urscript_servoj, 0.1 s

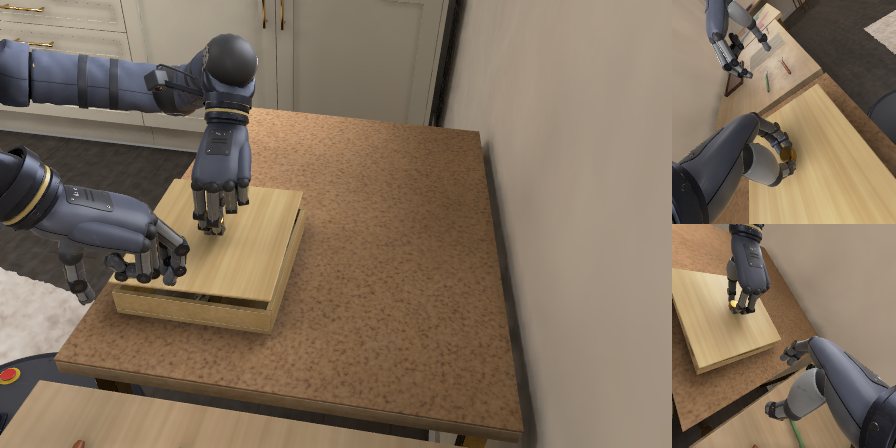R joints 104 80 -69 136 94 -83 40, 388 -257 157, 0 0 -100, 95 32 0, 67, tips 15 5 125, 23 88 126, 6 88 126, -10 40 66, -21 39 60. L joints 75 13 -56 92 92 -87 -26, 466 -62 87, 0 0 -100, 18 98 0, 16, tips 15 -31 124, 23 -64 125, 5 -61 125, -10 -43 56, -22 -42 51. Torso joints 504. Base. Camera 529 -694 557, 14 78 -61, 99 -14 5
servoj([1.8094, 1.3961, -1.1990, 2.3682, 1.6321, -1.4532, 0.6903]) # right
rq_move(76) # right
set_thumb([0.015, 0.005, 0.125]) # right
set_index([0.023, 0.088, 0.126]) # right
set_middle([0.006, 0.088, 0.126]) # right
set_ring([-0.010, 0.040, 0.066]) # right
set_little([-0.021, 0.039, 0.060]) # right
servoj([1.3175, 0.2342, -0.9801, 1.5980, 1.6138, -1.5232, -0.4620]) # left
rq_move(212) # left
set_thumb([0.015, -0.031, 0.124]) # left
set_index([0.023, -0.064, 0.125]) # left
set_middle([0.005, -0.061, 0.125]) # left
set_ring([-0.010, -0.043, 0.056]) # left
set_little([-0.022, -0.042, 0.051]) # left
set_torso([0.504])
set_base([0.000, 0.000, 0.0000])

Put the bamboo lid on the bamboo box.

set_index([0.023, 0.089, 0.126]) # right
servoj([1.3185, 0.2334, -0.9798, 1.5969, 1.6142, -1.5235, -0.4611]) # left
rq_move(251) # left
set_thumb([0.018, -0.056, 0.115]) # left
set_index([0.021, -0.047, 0.119]) # left
set_middle([0.005, -0.052, 0.120]) # left
set_ring([-0.011, -0.043, 0.056]) # left
set_little([-0.021, -0.041, 0.051]) # left
set_base([0.000, 0.000, 0.0002])
